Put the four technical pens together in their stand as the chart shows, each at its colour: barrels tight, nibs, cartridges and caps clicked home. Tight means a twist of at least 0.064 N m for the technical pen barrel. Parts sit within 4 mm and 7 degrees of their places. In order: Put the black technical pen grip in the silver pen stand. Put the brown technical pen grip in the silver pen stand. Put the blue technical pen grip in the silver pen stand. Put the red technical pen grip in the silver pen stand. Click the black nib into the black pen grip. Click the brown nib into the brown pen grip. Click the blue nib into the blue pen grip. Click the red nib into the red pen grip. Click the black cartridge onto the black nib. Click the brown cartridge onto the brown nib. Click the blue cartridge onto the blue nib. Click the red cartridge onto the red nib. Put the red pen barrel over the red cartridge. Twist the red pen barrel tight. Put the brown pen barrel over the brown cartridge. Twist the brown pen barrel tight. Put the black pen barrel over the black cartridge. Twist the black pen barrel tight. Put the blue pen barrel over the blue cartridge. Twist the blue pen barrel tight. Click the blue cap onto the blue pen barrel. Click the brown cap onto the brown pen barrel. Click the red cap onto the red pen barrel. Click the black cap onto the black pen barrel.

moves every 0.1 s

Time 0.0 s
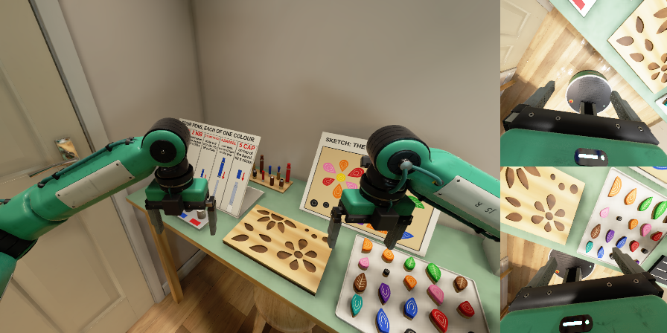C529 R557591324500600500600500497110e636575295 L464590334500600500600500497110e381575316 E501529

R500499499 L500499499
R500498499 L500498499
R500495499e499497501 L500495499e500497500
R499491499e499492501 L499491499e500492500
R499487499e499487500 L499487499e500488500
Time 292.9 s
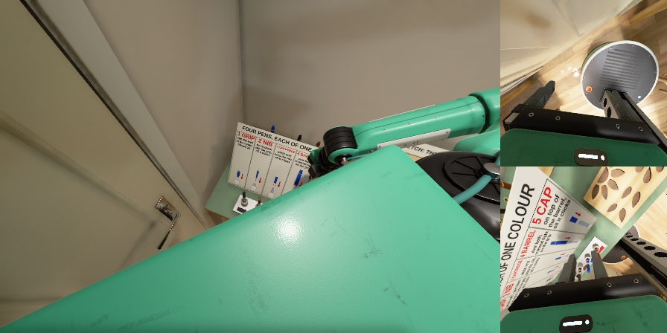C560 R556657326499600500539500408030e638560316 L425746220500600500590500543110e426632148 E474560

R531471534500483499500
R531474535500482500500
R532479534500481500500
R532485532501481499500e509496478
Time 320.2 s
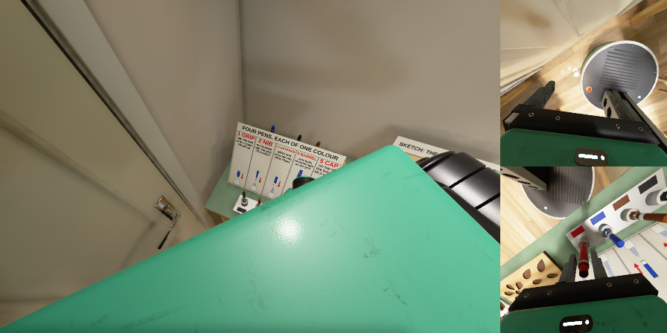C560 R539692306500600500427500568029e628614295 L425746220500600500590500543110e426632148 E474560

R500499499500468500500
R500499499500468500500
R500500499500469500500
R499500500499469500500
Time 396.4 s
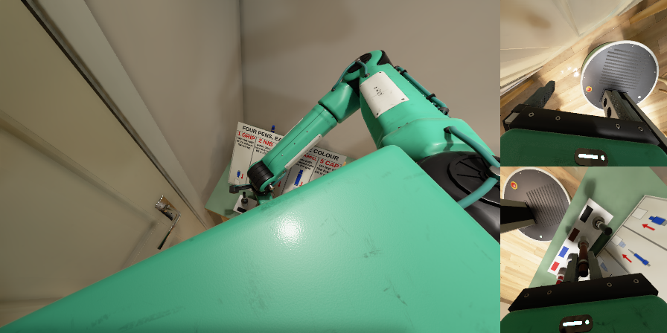C560 R509692319501600500472500596018e573583358 L425746219500600500590500543110e427631148 E474560

R500500499501539501500
R499500499501546501500
R499500499500551501500
R499500500500553501500
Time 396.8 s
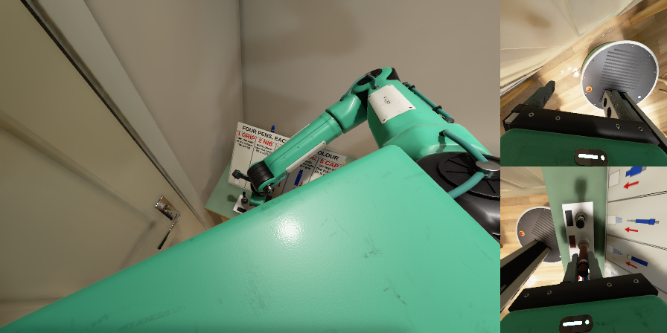C560 R509692319501600501539499592018e581590353 L425746219500600500590500543110e427631148 E474560

R499500500500554501500
R500500499501553501500
R500500499501553501500
R500500499501553501500
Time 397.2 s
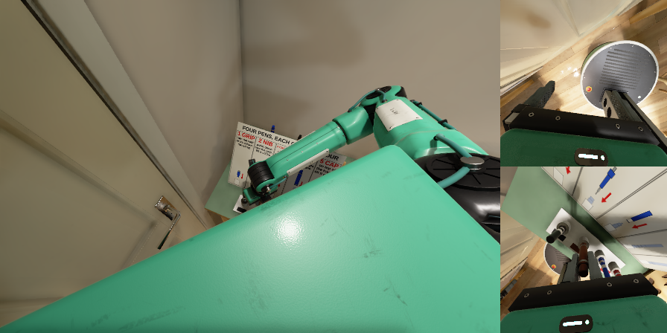C560 R509692319501600501588499547018e587598347 L425746220500600500590500543110e427631148 E474560

R500499499500553501500e512514487
R500499499500553501500e511513487
R500500499500554501500e511514486
R500500499501554501500
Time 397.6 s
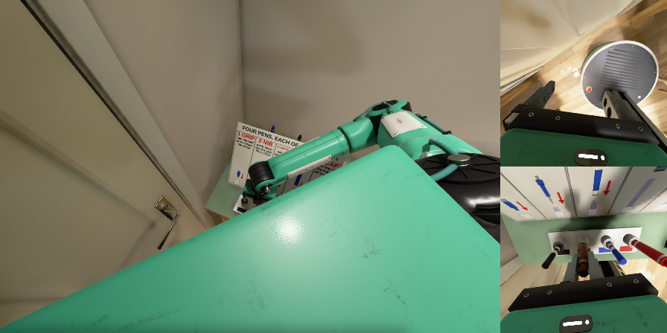C560 R509692319501600500593499462018e592604341 L425746220500600500590500543110e427631148 E474560

R500499499501554501500
R500499499500553501500
R500500500500553501500
R500500499500553500500
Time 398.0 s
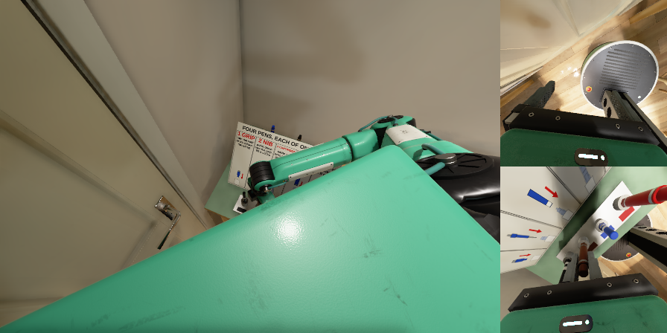C560 R509692320500600500540499408018e596611335 L425746220500600500590500543110e427631148 E474560

R500500499501553500500
R500500499501553500500
R500500499501553501500
R500500499500554501500e505513484
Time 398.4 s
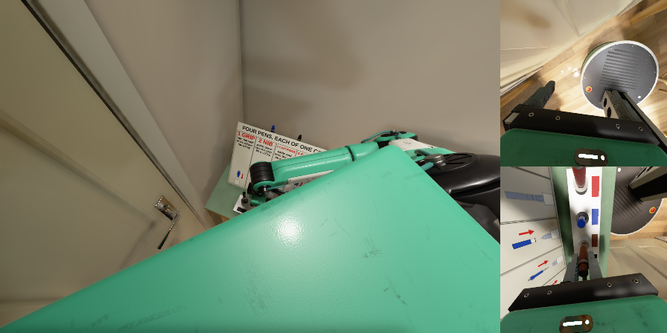C560 R509692320500600500464500407018e599617327 L425746220500600500590500543110e427631148 E474560

R500500499500554500500
R500500499500554500500
R500500499501553500500
R500500499501553500500
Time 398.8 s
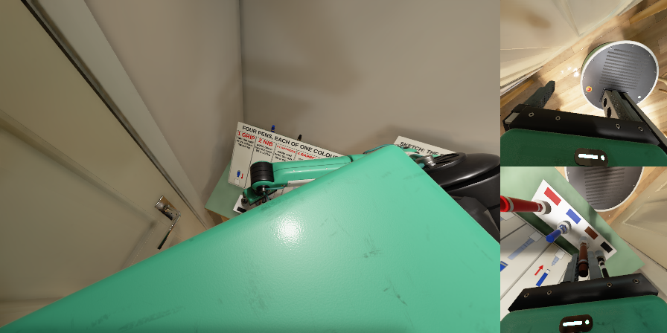C560 R509692319500600500409500459018e600623319 L425746220500600500590500543110e427631148 E474560

R500500499501553501500
R500500499500553501500
R500500499500552500500
R499499499500547500500
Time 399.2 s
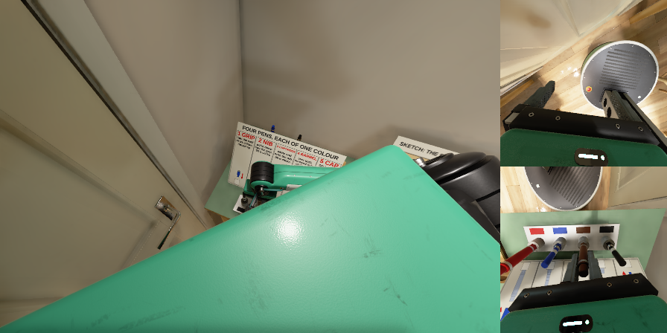C560 R509692319500600500406500533018e600630309 L425746220500600500590500543110e426631148 E474560

R500499499501539500500
R500499499500529501500
R500500499500520501500
R500500499500510500500
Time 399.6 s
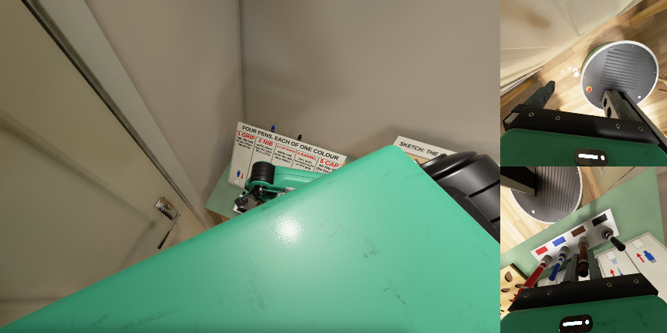C560 R509692319500600501425499567018e600635301 L425746220500600500590500543110e427631148 E474560

hold
hold
R500500499500500500515
R500500499500500500512
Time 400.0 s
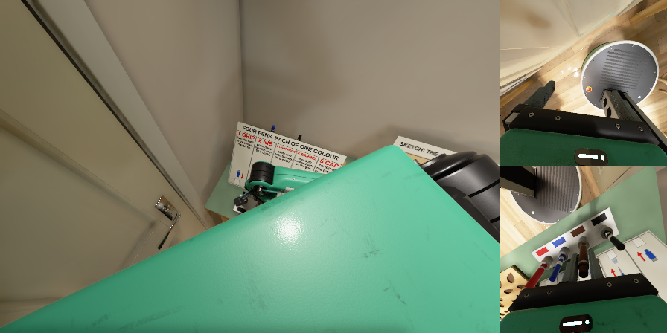C560 R509692319500600501426500567031e599635301 L425746220500600500590500543110e427631148 E474560

hold
hold
R500499500500499501500
R500499500500491501500
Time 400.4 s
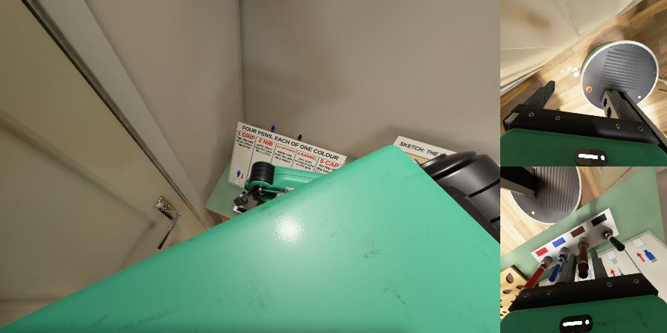C560 R508692319500600500425499566030e599635301 L425746220500600500590500543110e427631148 E474560

R500499499500480500500
R500499499500469500500
R500499499500461500500e502485524
R501499499500454500500e502482527
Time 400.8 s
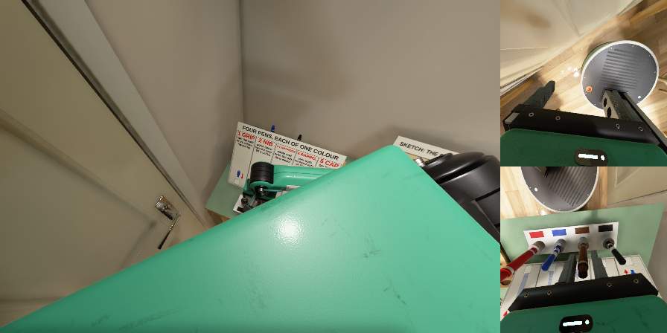C560 R508692319500600500403500523030e600631308 L425746220500600500590500543110e427631148 E474560

R501499500500450500500
R501499500500448500500
R501499499500447500500
R501499499500446500500
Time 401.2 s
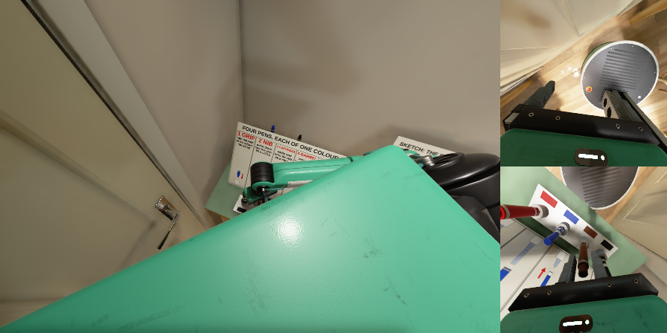C560 R509692319500600500414500450030e600624318 L425746220500600500590500543110e427631148 E474560

R500499499500447500500
R500499499500447500500
R500499499500447500500
R500499499500447500500
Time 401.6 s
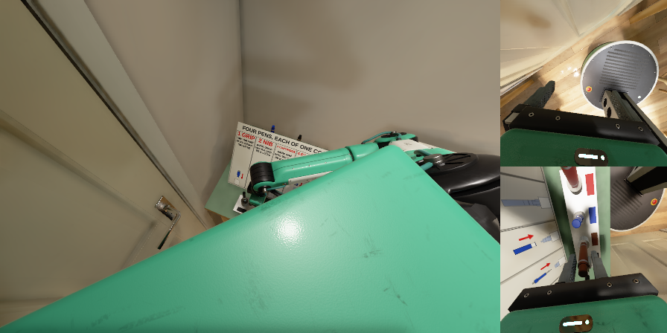C560 R509692320500600501473500404030e599618326 L425746220500600500590500543110e427631148 E474560

R501499499500447499500
R501499499500447499500e493483520
R501499499499447500500
R500500500499447500500
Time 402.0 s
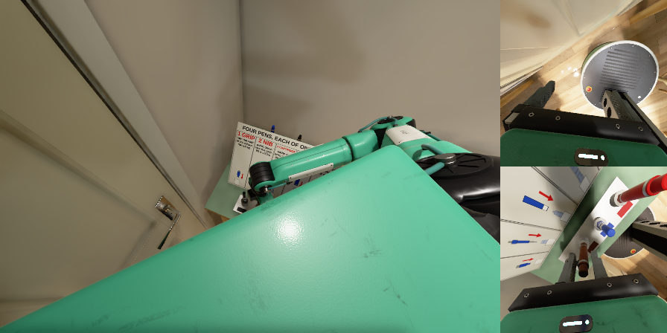C560 R509692320500600500549500413030e596611334 L425746220500600500590500543110e427631148 E474560

R500500500500447500500
R500499499500448500500
R500499498500447500500
R500499499500447499500
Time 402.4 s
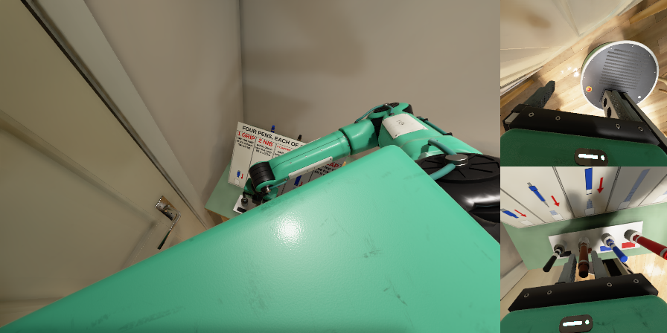C560 R509692319500600501596500471030e593605340 L425746220500600500590500543110e427631148 E474560

R500499499500447499500
R500499500500447500500e487482516
R500499500500447500500
R500499499500447499500
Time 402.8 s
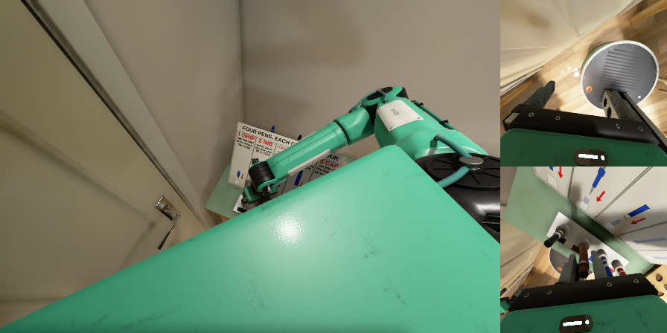C560 R508692320500600501593500537030e588598347 L425746219500600500590500543110e427631148 E474560

R500499498500447499500
R500499499500447499500
R500499499499447500500
R500500499499447500500
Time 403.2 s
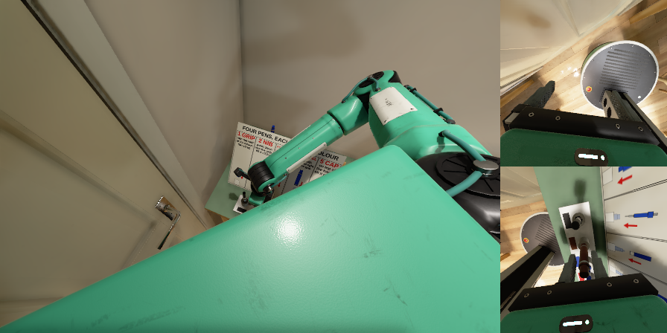C560 R508692319500600500531500595030e582591352 L425746219500600500590500543110e427631148 E474560

R501499499500448500500
R501499499501453499500
R500499499500461499500e479483511
R500499498500471500500
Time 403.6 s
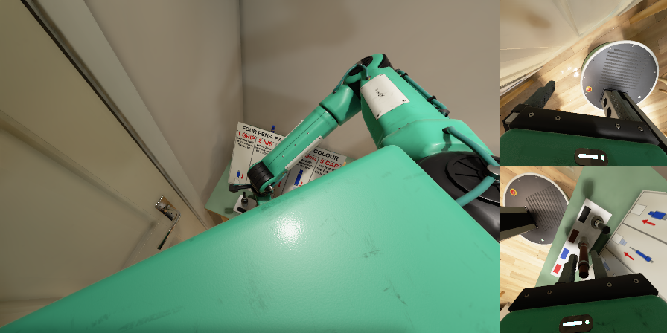C560 R508692319500600501469499595030e574584357 L425746219500600500590500543110e427631148 E474560

R500499499500481500500
R500499499500490500500
hold
hold
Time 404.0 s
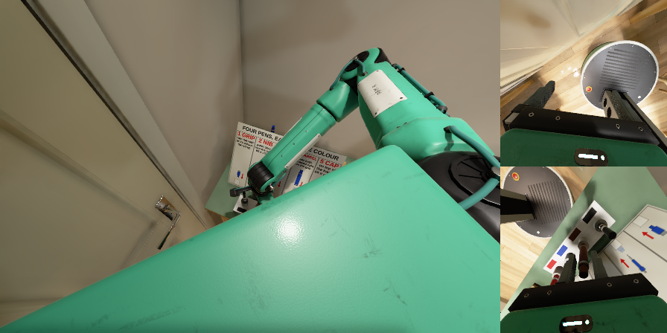C560 R508692319500600501456499590030e572582358 L425746219500600500590500543110e427631148 E474560

hold
hold
R501499499500500500471
hold
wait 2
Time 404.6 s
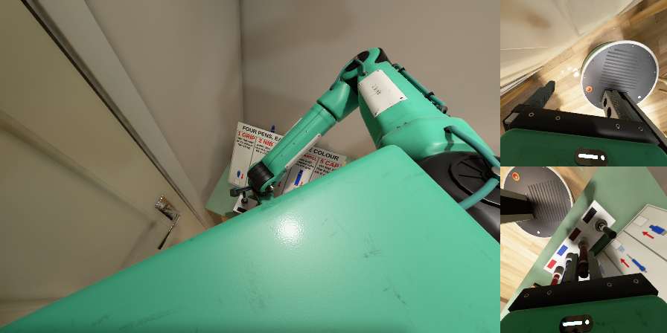C560 R509692319500600500456499590017e572582358 L425746219500600500590500543110e427631148 E474560

R500500499500506500500
R500500499500515500500
R501500500500525500500
R501500500500535500500
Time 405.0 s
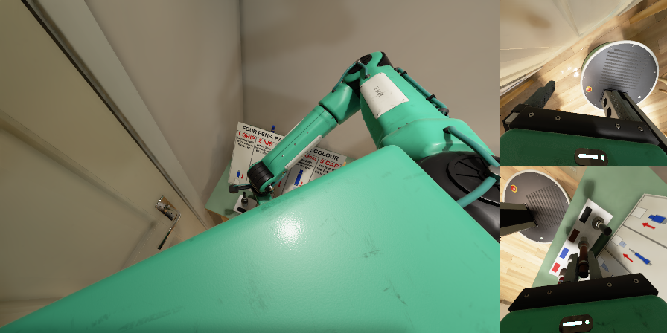C560 R509692319500600500475500597017e574584357 L426746219500600500590500543110e427631148 E474560

R501500499500543500500
R501500499501548500500
R501500499501552500500
R501500499500553501500
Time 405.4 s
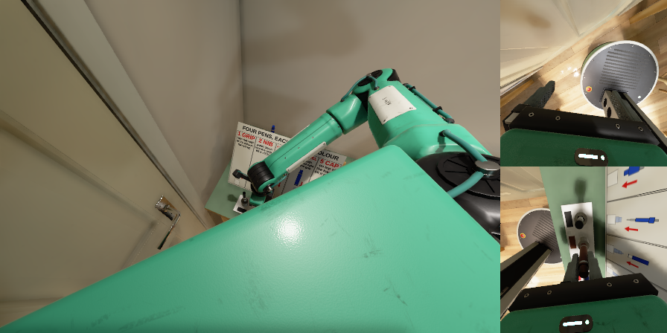C560 R508692319500600501542499591017e582592352 L425746219500600500590500543110e427631148 E474560

R501500499500553501500
R500500498500553500500
R500500498500553500500
R500500498499553501500e511514487
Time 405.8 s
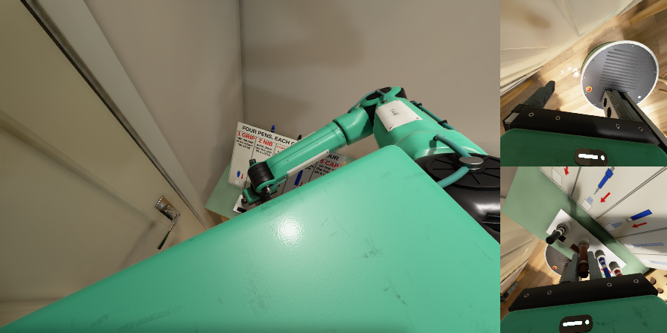C560 R508692319501600501593499536017e588599346 L425746219500600500590500543110e427631148 E474560

R500500498499553501500
R500500498500553501500
R500500498500553501500
R500500499500553501500
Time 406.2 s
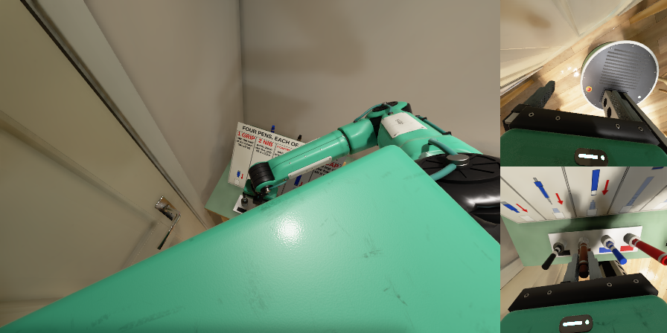C560 R509692319501600501592500460017e593606340 L425746219500600500590500543110e427631148 E474560

R500500499500553501500
R500500499500553501500
R500500499500553501500
R500500499500553501500e506513486
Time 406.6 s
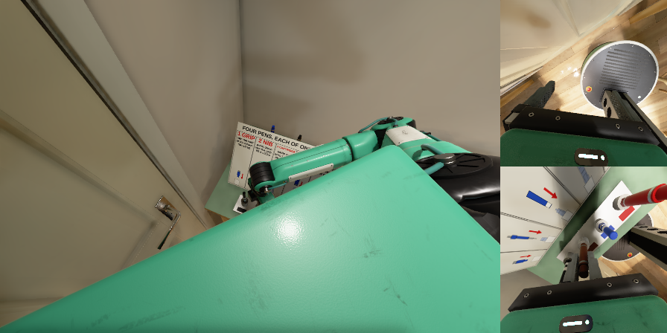C560 R509692320500600500538500407017e597612333 L425746220500600500590500543110e427631148 E474560

R499500500500553500500
R499500500500553500500
R499500499501553501500
R500500499501553501500
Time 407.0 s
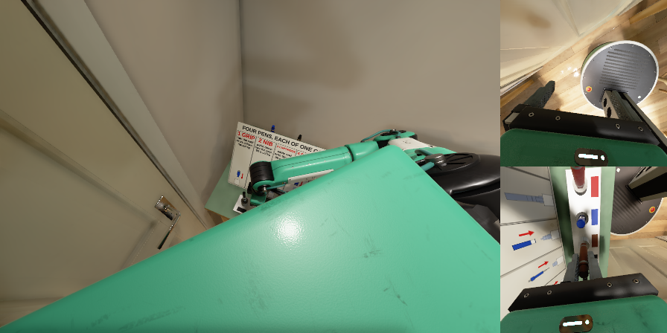C560 R509692320501600499472500404017e599618326 L425746220500600500590500543110e427631148 E474560

R500500500501553501500
R500500500500554500500
R499500500501553500500
R500500500501553500500
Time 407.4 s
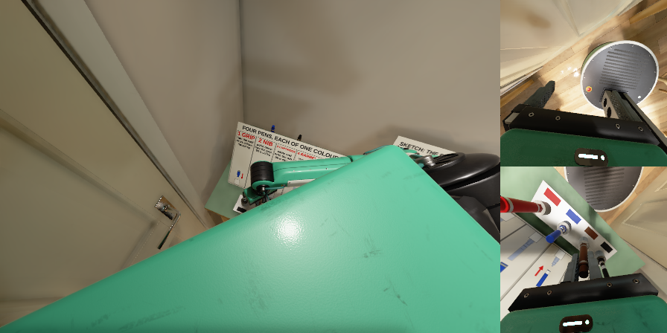C560 R509692320500600500408500460017e600625318 L425746220500600500590500543110e427631148 E474560

R500500500501553501500e501514478
R500500499501553500500
R500500499501549500500
R500500499501543500500
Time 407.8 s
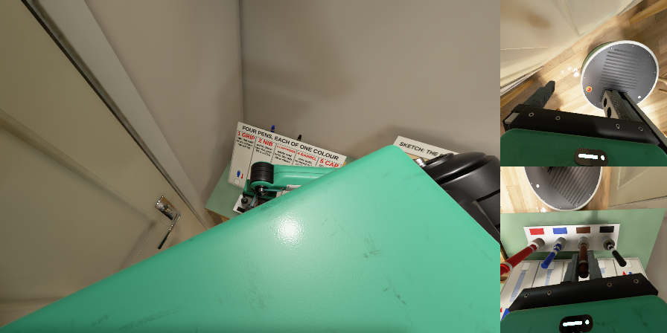C560 R509692319500600500403500526017e600631308 L425746220500600500590500543110e427631148 E474560

R500500500500534501500
R500500500500525500500
R500500500500515500500
hold
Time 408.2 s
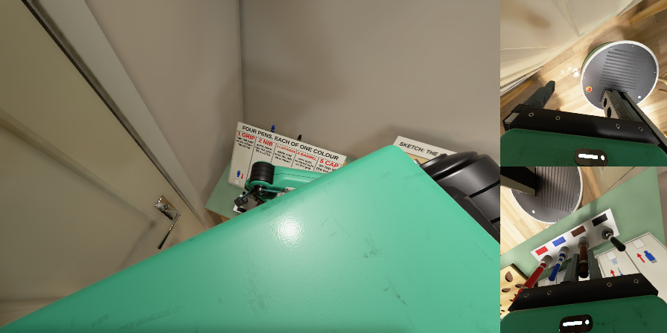C560 R509692320500600500425500567017e599635301 L425746220500600500590500543110e427631148 E474560

hold
hold
R500500499501500500514
R500500499501500500512
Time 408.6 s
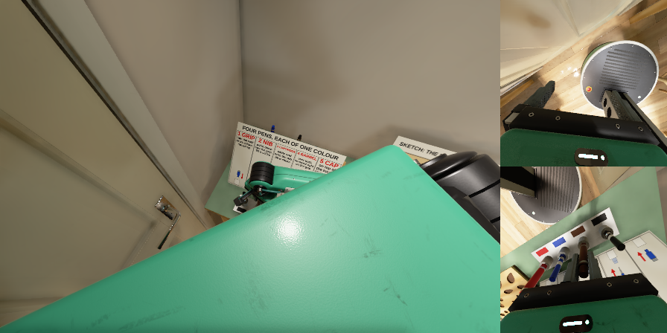C560 R509692319500600501426500567027e599635301 L425746220500600500590500543110e427631148 E474560

hold
hold
R501500499500495501500
R501499499500486500500
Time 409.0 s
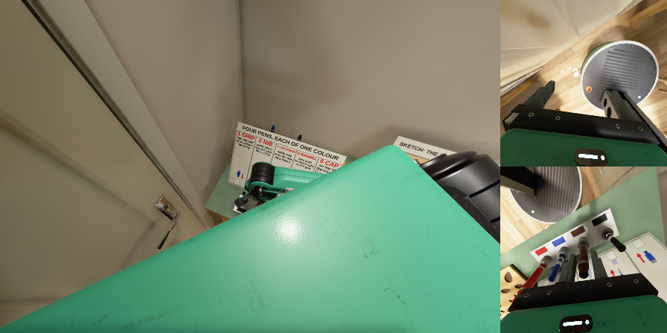C560 R509693319500600501424499565029e600635301 L425746220500600500590500543110e427631148 E474560

R501499500500475500500
R500499500500465500500
R500499500500457500500
R500499499500451500500
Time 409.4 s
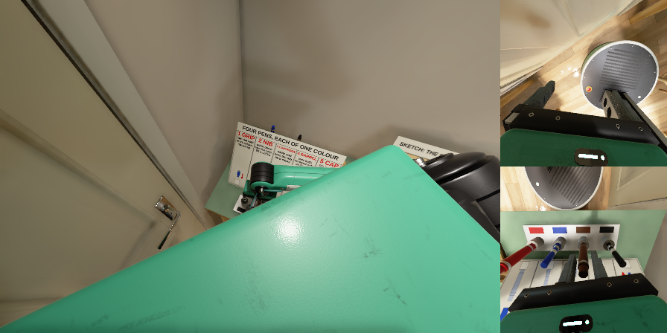C560 R509692320500600501401500515029e600630309 L425746220500600500590500543110e427631148 E474560

R500499499500448500500
R500499499499447500500
R500499499500447500500
R500499499500447500500
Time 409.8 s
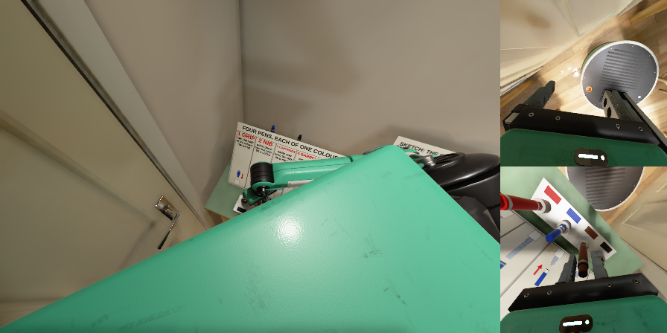C560 R509692319500600501419500441029e600623319 L425746220500600500590500543110e427631148 E474560

R501499499500448500500
R501499499500448500500e496482522
R500499499500447500500
R500499499500447499500
